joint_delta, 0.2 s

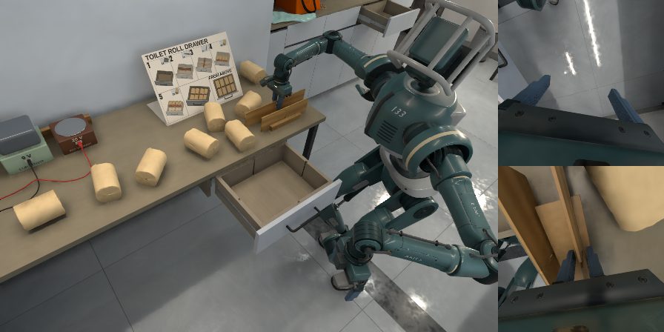R joints 84 76 -87 112 -92 88 6, 397 -364 860, 0 0 -100, 50 -87 0, 22. L joints 15 82 -11 107 84 -97 19, 370 459 874, 0 0 -100, 0 100 0, 110. Torso joints 313. Base. Camera 742 817 1727, -14 -68 -72, -99 13 7

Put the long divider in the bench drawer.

R500500500500500500500478 B500500500
